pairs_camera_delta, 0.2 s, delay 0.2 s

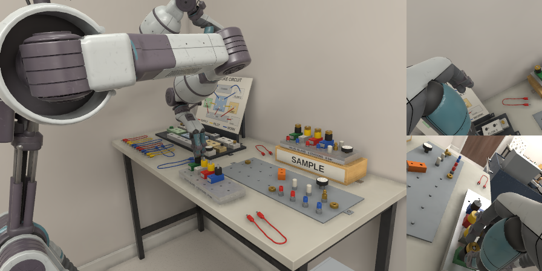R -24 67 1257, 9 96 25, 40 19 -90, 15, tips 21 40 153, 34 74 155, 8 76 154. L 52 -348 1307, 7 96 29, -78 23 -58, 119, tips 22 14 152, 30 -130 154, 6 -130 154. Camera 1372, -7 -96 -29

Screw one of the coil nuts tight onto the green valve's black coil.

R: position x=+2 y=-1 z=-2 rotation rx=+3.1 ry=+49.9 rz=+15.6 grip=-15 thumb thumb_x=+2 thumb_y=+9 thumb_z=-2 index index_x=-1 index_y=-7 index_z=-2 middle middle_x=+0 middle_y=-5 middle_z=-2 | L: position x=+1 y=+1 z=-1
